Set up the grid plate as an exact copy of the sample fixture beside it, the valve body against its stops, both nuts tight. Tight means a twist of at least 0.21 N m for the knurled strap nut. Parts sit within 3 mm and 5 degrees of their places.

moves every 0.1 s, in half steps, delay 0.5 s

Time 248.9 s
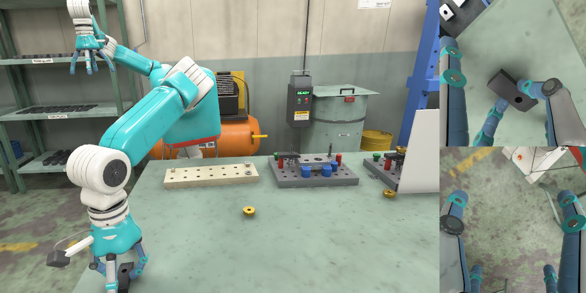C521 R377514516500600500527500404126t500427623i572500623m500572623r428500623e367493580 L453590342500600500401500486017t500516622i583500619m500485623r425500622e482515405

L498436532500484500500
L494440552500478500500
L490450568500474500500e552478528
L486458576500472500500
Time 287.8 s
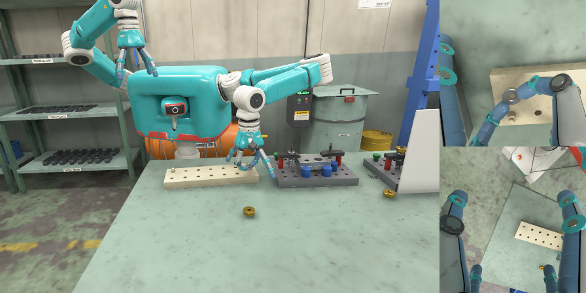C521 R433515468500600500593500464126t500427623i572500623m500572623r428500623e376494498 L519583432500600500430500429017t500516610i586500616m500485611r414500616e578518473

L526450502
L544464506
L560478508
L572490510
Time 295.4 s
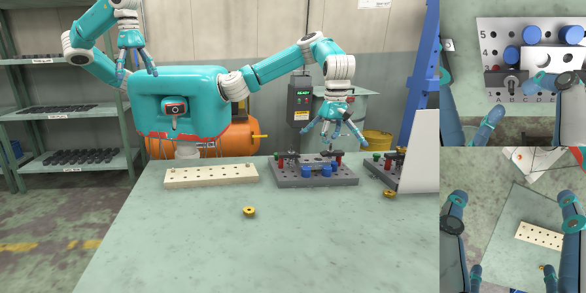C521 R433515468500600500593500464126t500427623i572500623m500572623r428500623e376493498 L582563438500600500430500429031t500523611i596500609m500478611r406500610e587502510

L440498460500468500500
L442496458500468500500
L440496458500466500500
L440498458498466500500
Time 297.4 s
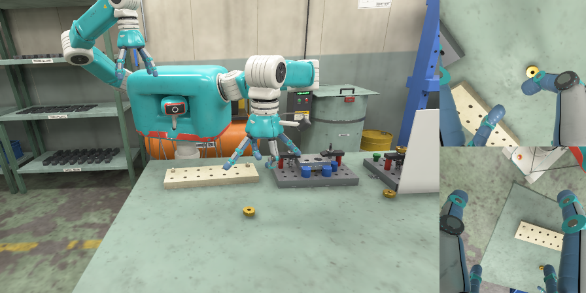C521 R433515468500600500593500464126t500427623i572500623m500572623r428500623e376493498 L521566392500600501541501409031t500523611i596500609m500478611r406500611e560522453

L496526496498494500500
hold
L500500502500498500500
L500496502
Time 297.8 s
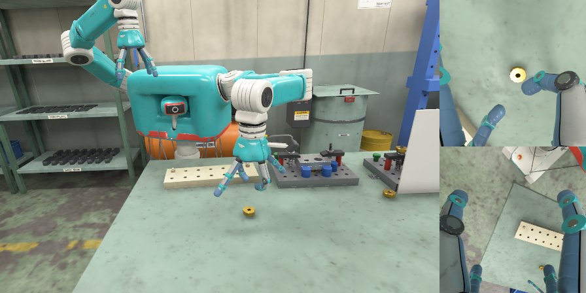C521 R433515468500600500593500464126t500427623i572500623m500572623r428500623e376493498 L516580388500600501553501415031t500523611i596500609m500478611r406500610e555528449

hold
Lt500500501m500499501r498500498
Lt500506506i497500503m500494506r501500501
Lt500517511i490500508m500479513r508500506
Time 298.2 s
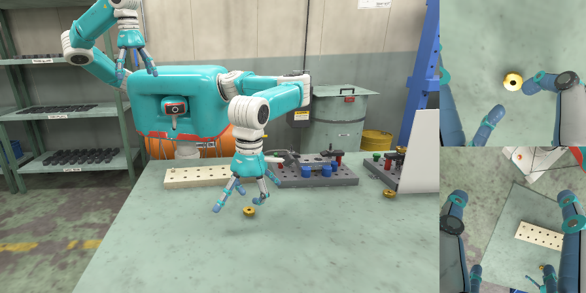C521 R433515468500600500593500464126t500427623i572500623m500572623r428500623e376493498 L515583387500600500556500417031t500523611i596500609m500478611r406500610e555530448

Lt500536513i482500512m500466513r516500510
Lt500542507i480500512m500460507r519500511
Li485500508
Lt500517498m500481498
Lt500507498
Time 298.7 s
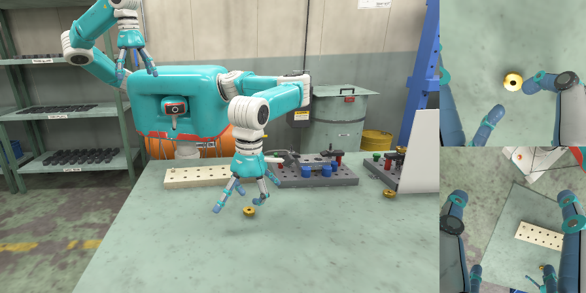C521 R433515468500600500593500464126t500427623i572500623m500572623r428500623e376493498 L515583387500600500556500417037t500526614i595500610m500475614r407500612e554530448

Lt500503499
Lt500496499i495500500m500503499r505500500
L500500502t500488500i487500500m500511500r513500500
L500504502t500488500m500511500
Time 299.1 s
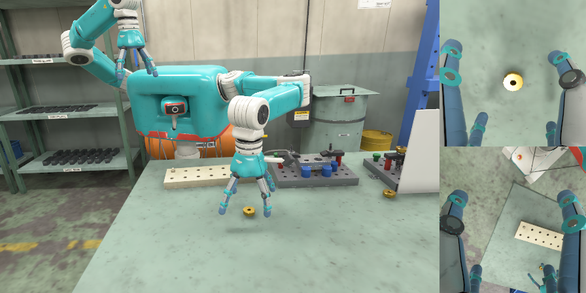C521 R433515468500600500593500464126t500427623i572500623m500572623r428500623e376493498 L515583387500600500556500417121t500568625i575500622m500434625r425500622e554530448

L500508502t500490499i490500499m500511499r510500499
L500506500500502502500t500494499i489500499m500510499r510500499
L500506500t500495500i488500500m500511500r511500500
L502506502t500495500i488500500m500512500r512500500
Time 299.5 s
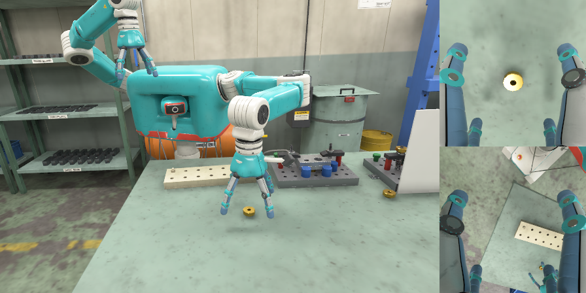C521 R433515468500600500593500464126t500427623i572500623m500572623r428500623e376493498 L515583387500600500556500417125t500570623i570500624m500431624r430500624e554530448

L502508502t500494500i487500500m500512500r512500500
L500508502t500493500i488500500m500512500r512500500
L500510502t500492500i488500500m500512500r512500500
L502510502t500491500i488500500m500512500r512500500
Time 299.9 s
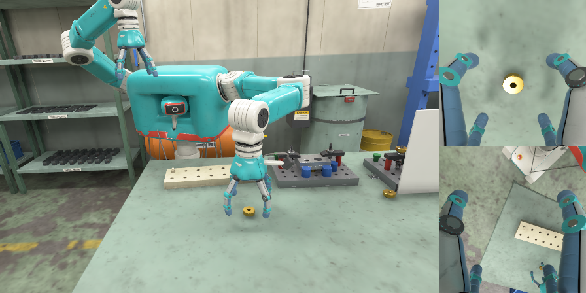C521 R433515468500600500593500464126t500427623i572500623m500572623r428500623e376493498 L515586387499600500556501417098t500557623i555500623m500445623r444500623e554531448

L502510500t500491500i488500500m500512500r512500500
L500508500t500488500i495500500m500505500r505500500
L500504502t500488500i495500500m500505500r505500500
L500498502t500488500m500503500r503500500
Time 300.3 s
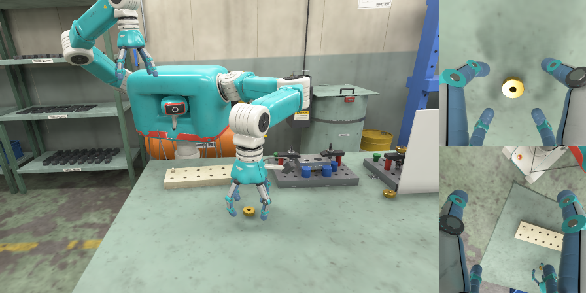C521 R433515468500600500593500464126t500427623i572500623m500572623r428500623e376493498 L515589387499600500556501417075t500548623i539500623m500460623r460500623e555532448

Lt500498499i493500498m500507498r507500498
Lt500498500i499500500m500502500r502500500
Lt500497499i496500499m500504499r504500499
Lt500498501i499500501m500501501r501500501
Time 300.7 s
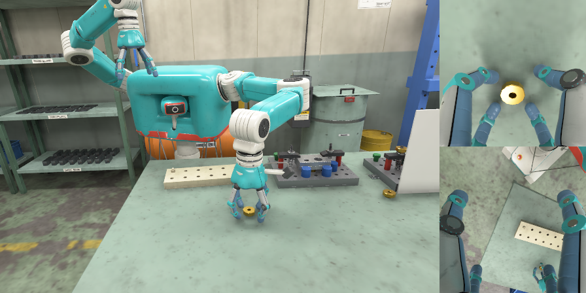C521 R433515468500600500593500464126t500427623i572500623m500572623r428500623e376493498 L515591387499600500556501417054t500537623i530500623m500469623r469500623e554533448

Lt500496501i497500501m500504501r504500501
Lt500496501i497500501
Lt500495500i495500500m500505500r505500500
Lt500494500i495500500m500506500r506500500
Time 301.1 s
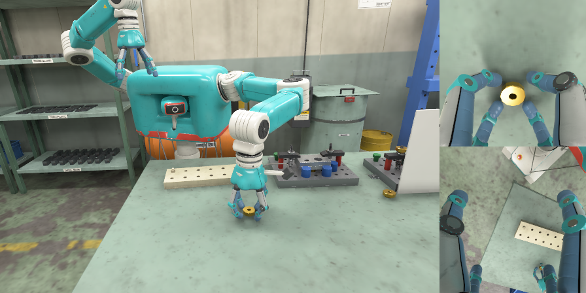C521 R433515468500600500593500464126t500427623i572500623m500572623r428500623e376493498 L515591387499600500556501417043t500531623i526500622m500474623r473500622e554533448

Lt500494500i495500500m500506500r506500500
Lt500494500i495500500m500506500r506500500
Lt500494500i499500500m500501500r501500500
Lt500495498i493500497m500508497r508500497
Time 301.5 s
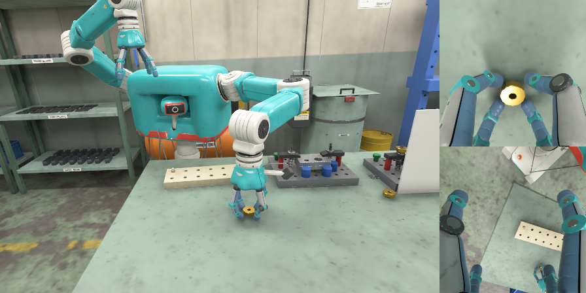C521 R433515468500600500593500464126t500427623i572500623m500572623r428500623e376493498 L515591387499600500556501417035t500526624i523500623m500477624r476500624e554533448

Lt500490494i485500492m500515492r515500492
Lt500486492i478500488m500522487r522500488
Li479500489
Lm500521489
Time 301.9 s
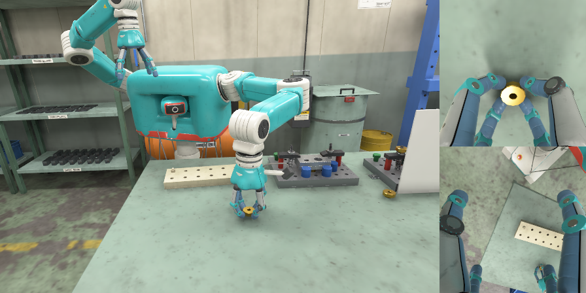C521 R433515468500600500593500464126t500427623i572500623m500572623r428500623e376493498 L515591387499600500556501417026t500520624i520500624m500481624r480500624e554533448

Li480500490m500520489r520500489
hold
hold
L502486502
L502474502
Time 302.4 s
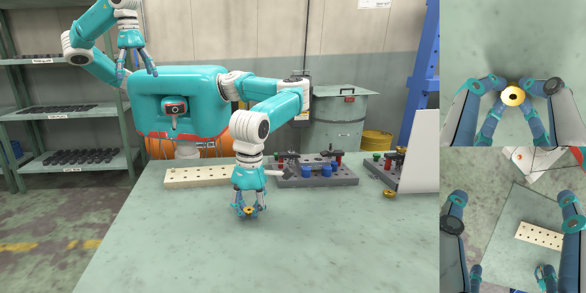C521 R433515468500600500593500464126t500427623i572500623m500572623r428500623e376493498 L515591387499600500556501417023t500519623i519500623m500482623r482500623e554533448

L502462504500496500500
L504456508500490500500
L506440510500484500500
L508426512500480500500
L510422516500476500500
L514428522500472500500
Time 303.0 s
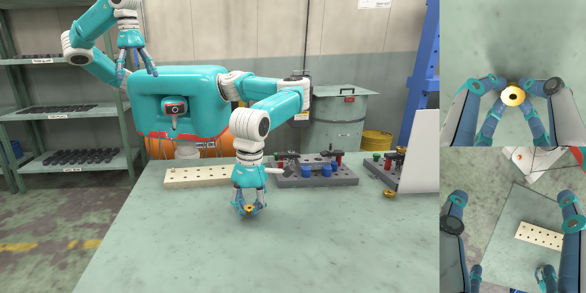C521 R433515468500600500593500464126t500427623i572500623m500572623r428500623e376493498 L515588387499600500556501417023t500519623i519500623m500482623r482500623e555531448

L518444528502470500500
L524462534502468500500
L526478540500466500500
L530490542500466500500
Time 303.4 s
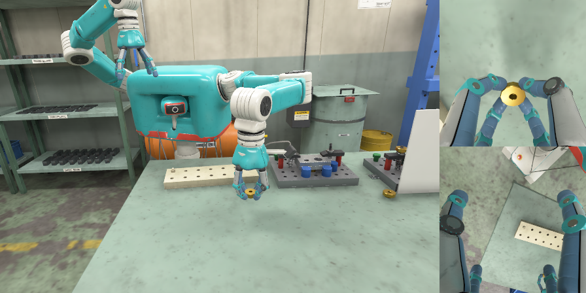C521 R433515468500600500593500464126t500427623i572500623m500572623r428500623e376493498 L517575389499600500566501425023t500519623i519500623m500482623r482500623e557525450

L532494544500466500500
L530494544500466500500
L530494542500466500500
L530494542502468500500
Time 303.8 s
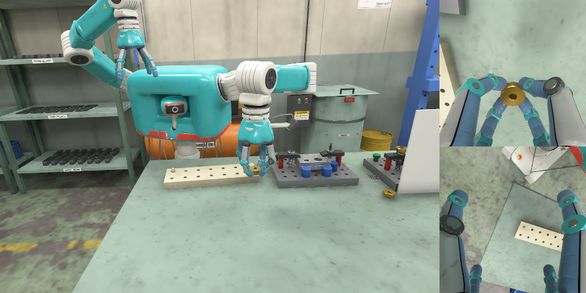C521 R433515468500600500593500464126t500427623i572500623m500572623r428500623e376493498 L521565395499600500582501442023t500519623i519500623m500482623r482500623e563521455

L532492540502468500500
L532492542500466500500
L532494542500466500500
L532494542500466500500
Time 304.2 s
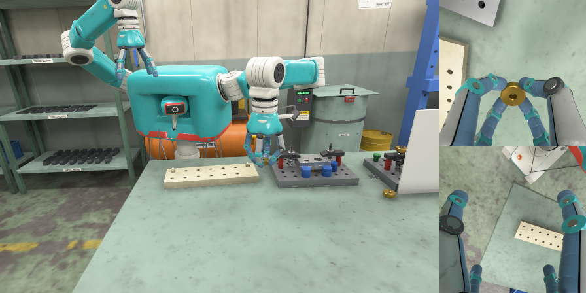C521 R433515468500600500593500464126t500427623i572500623m500572623r428500623e376493498 L528565406499600500595500469023t500519623i519500623m500482623r482500623e572518464

L532494542500466500500
L532492542500466500500
L532490542502468500500
L532492540502468500500
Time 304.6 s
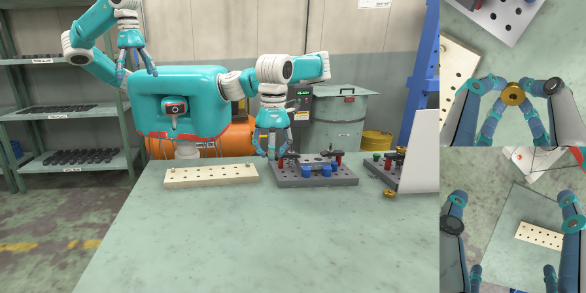C521 R433515468500600500593500464126t500427623i572500623m500572623r428500623e376493498 L535564415499600500600501493023t500519623i519500623m500482623r482500623e578515473

L530494540500466500500
L530494542500466500500
L530494542500468500500e512486552
L530494540500470500500e510490548
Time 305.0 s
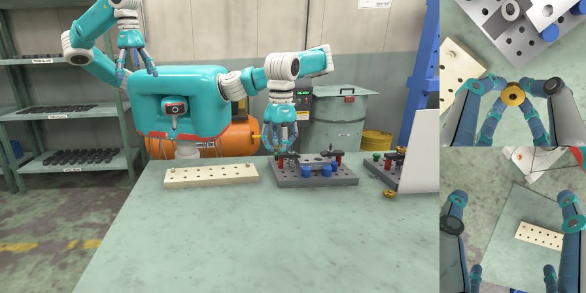C521 R433515468500600500593500464126t500427623i572500623m500572623r428500623e376493498 L542563423500600500598500519023t500519623i519500623m500482623r482500623e583510484

L524492532500474500500
L520494524500480500500
L512500516502488500500
L508506510502494500500
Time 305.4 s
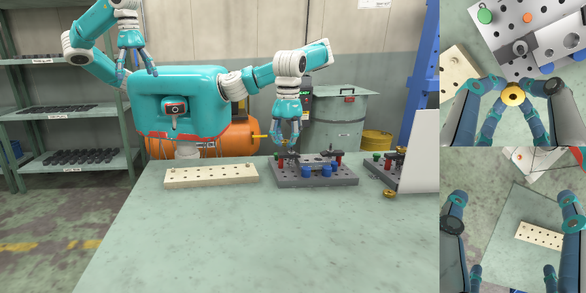C521 R433515468500600500593500464126t500427623i572500623m500572623r428500623e376493498 L548563432500600500590500543023t500519623i519500623m500482623r482500623e585506495

L504512506500496500500
L502512504
L502506502
hold
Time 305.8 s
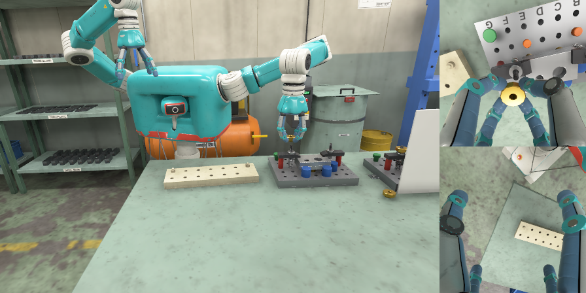C521 R433515468500600500593500464126t500427623i572500623m500572623r428500623e376493498 L552563438500600500583500556023t500519623i519500623m500482623r482500623e586505501

hold
hold
L500498500
L498500500
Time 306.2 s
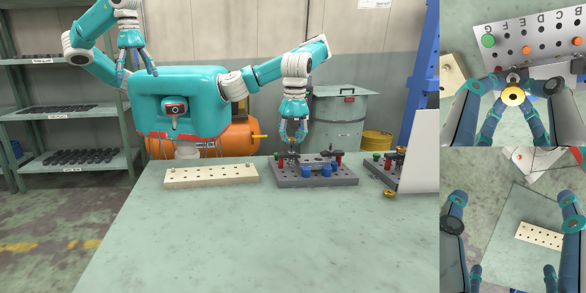C521 R433515468500600500593500464126t500427623i572500623m500572623r428500623e376493498 L553565438500600500582500558023t500519623i519500623m500482623r482500623e586504502

L498500500
L500500500
L500502500
hold
L500498502
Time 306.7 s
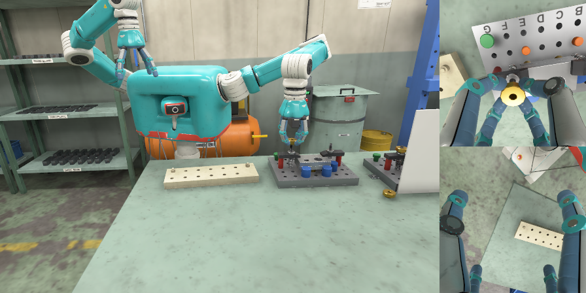C521 R433515468500600500593500464126t500427623i572500623m500572623r428500623e376493498 L553566438500600500582500558023t500519623i519500623m500482623r482500623e586504502

hold
hold
hold
L502498502
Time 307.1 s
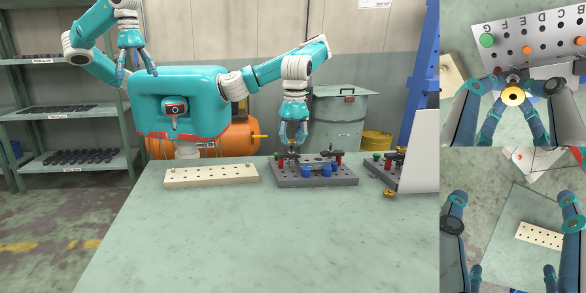C521 R433515468500600500593500464126t500427623i572500623m500572623r428500623e376493498 L553567438500600500582500558023t500519623i519500623m500482623r482500623e586505502

L502500502
L500502502
L500502502
hold
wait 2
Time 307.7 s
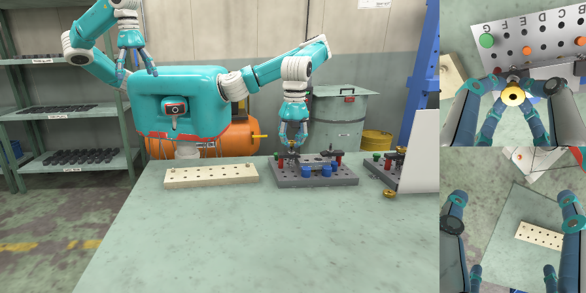C521 R433515468500600500593500464126t500427623i572500623m500572623r428500623e376493498 L553567438500600500582500558023t500519623i519500623m500482623r482500623e586504502

L500498500
L500500502
L500500502
L502500500
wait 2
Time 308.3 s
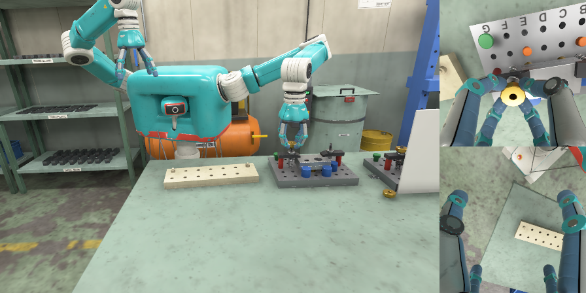C521 R433515468500600500593500464126t500427623i572500623m500572623r428500623e376493498 L553568438500600500582500558023t500519623i519500623m500482623r482500623e586505502

hold
L500498502
L500502502
L500502502t500486493i480499490m501519490r520499489
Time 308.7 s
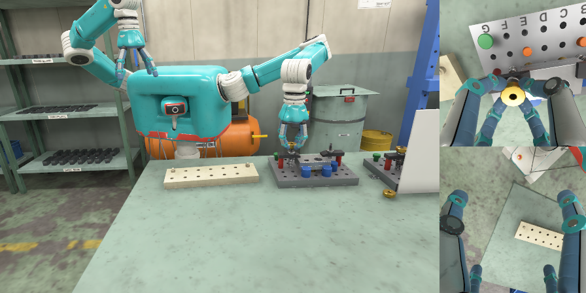C521 R433515468500600500593500464126t500427623i572500623m500572623r428500623e376493498 L553569438500600500582500558023t500519623i519500623m500482623r482500623e586505501

L500502502
hold
L500498502
hold
hold
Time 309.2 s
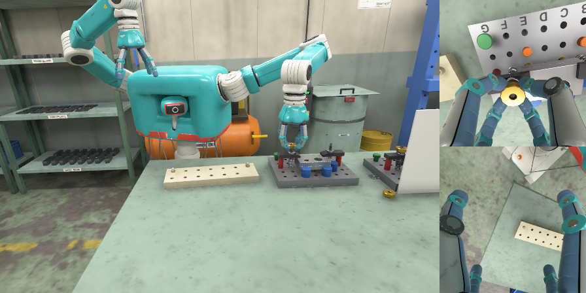C521 R433515468500600500593500464126t500427623i572500623m500572623r428500623e376493498 L553570438500600500582500558023t500519623i519500623m500482623r482500623e586505501

L500498502
L500500502
hold
L500502502
Li480499490m501520490r520499490
Li480499490m501520490r520499490
Li480499490m501520490r520499490
Li480499490r520499490
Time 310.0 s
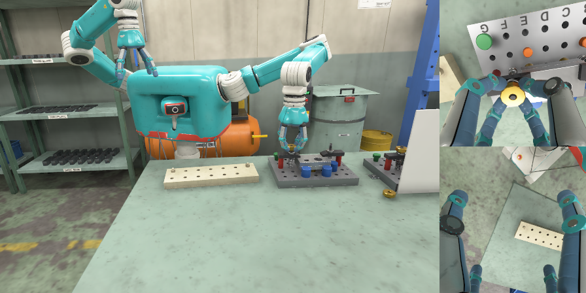C521 R433515468500600500593500464126t500427623i572500623m500572623r428500623e376493498 L553570438500600500582500558023t500519623i519500623m500482623r482500623e586505501

L500502502500504500500i480499490m501519490r520499490
L500502502500522500500i480499490m501519490r520499489
L500502502500546500500i480499490m501520490r520499490
L500502502500574500500i480499490m501520490r520499490
L500502502500596500500i480499490m501520490r520499490
L500502500502608500500i480499490m501520490r520499490
L502502500502608500500i480499490m501520490r520499490e502508496
L502500500500610500500i480498490m501519490r520498489e504508500
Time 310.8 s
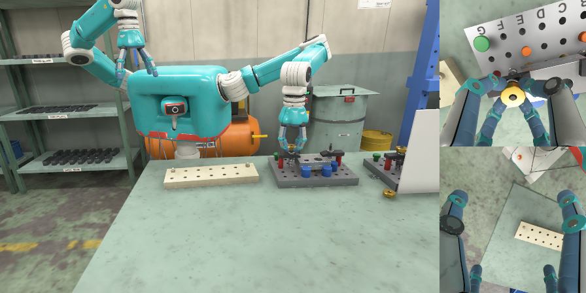C521 R433515468500600500593500464126t500427623i572500623m500572623r428500623e376493498 L553571438500600499590500543023t500519623i519500623m500482623r482500623e586505501

L502500500500608500500i480498490m501520490r520498489e502506500
L502502500500608500500i480498490m501520490r520498489e502502500
L502500500500608500500i480498490m501520490r520498490e502502500
L500500500498608500500i480498490m501520490r520498490e502502500
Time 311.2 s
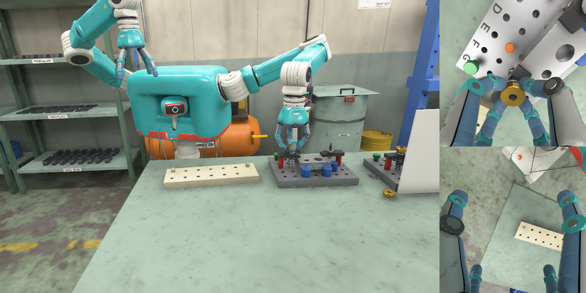C521 R433515468500600500593500464126t500427623i572500623m500572623r428500623e376493498 L553571438500600500595500470023t500519623i519500623m500482623r482500623e586505501

L500500500498610500500i480498490m501520490r520498490
L500500500500608500500i480498490m501520490r520498490
L500500500500608500500i480498490m501520490r520498490
L500500500500608500500i480498490m501520490r520498490
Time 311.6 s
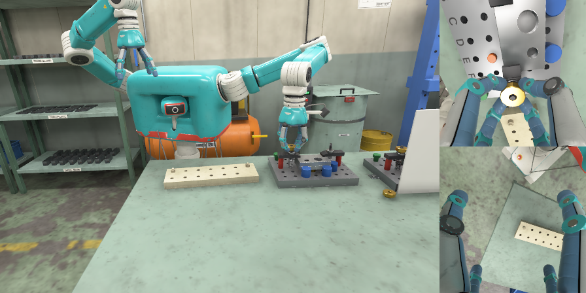C521 R433514468500600500593500464126t500427623i572500623m500572623r428500623e376493498 L553571438499600500545501411023t500519623i519500623m500482623r482500623e587506501

L500500500500610500500i480498490m501520490r520498490
L500500500500610500500i480498490m501520489r520498489
L500500500498608500500i480498490m501520490r520498490e502508500
L500500500498608500500i480498490m501520490r520498490
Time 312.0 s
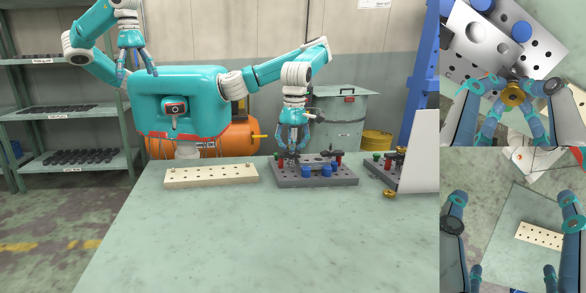C521 R433515468500600500593500464126t500427623i572500623m500572623r428500623e376493498 L553571438500600500467500406023t500519623i519500623m500482623r482500623e587506501

L500500500500608500500i480498490m501520490r520498490
L500500500500608500500i480498490m501520490r520498490
L500500500500610500500i480498490m501520490r520498490
L498500500500608500500i480498490m501520490r520498490
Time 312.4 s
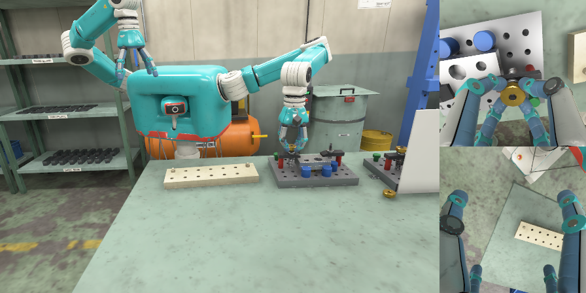C521 R433515468500600500593500464126t500427623i572500623m500572623r428500623e376493498 L553571438500600500409500459023t500519623i519500623m500482623r482500623e587507501

L498500500500608500500i480498490m501520490r520498490
L498500502500610500500i480498490m501520490r520498489e502508498
L498500502502608500500i480498490m501520489r520498489
L498500502502610500500i480498490m501520489r520498489
